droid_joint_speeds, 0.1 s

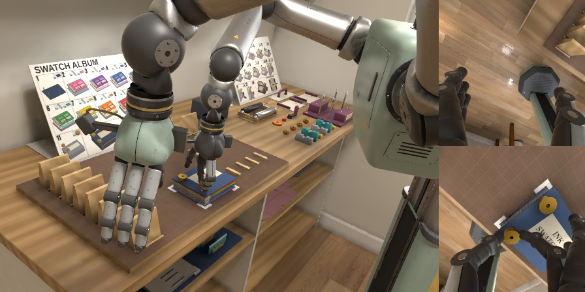R joints 104 9 -118 104 -62 7 -113, 460 -11 81, 1 0 -100, 45 -89 0, 20, tips 0 -20 145, 23 87 140, 0 18 146, -23 88 140. L joints -25 141 13 107 -54 36 -133, 494 404 269, 0 0 -100, 0 -100 0, 126, tips 0 76 145, 23 -74 147, 0 -74 147, -23 -74 147. Torso joints 734. Base. Camera 355 875 610, 8 -90 -43, -98 -16 14

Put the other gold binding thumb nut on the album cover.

[-0.03, -0.01, -0.01, -0.02, 0.01, -0.02, -0.01, 1.00, 0.000, 0.000, 0.000, 0.000, -0.021, 0.007, 0.000, 0.000, 0.000, 0.000, -0.026, 0.011, 0.00, 0.00, 0.00, 0.00, 0.00, 0.00, 0.00, 0.00, 0.000, 0.000, 0.000, 0.000, 0.000, 0.000, 0.000, 0.000, 0.000, 0.000, 0.000, 0.000, 0.000, 0.000, 0.000, 0.00]
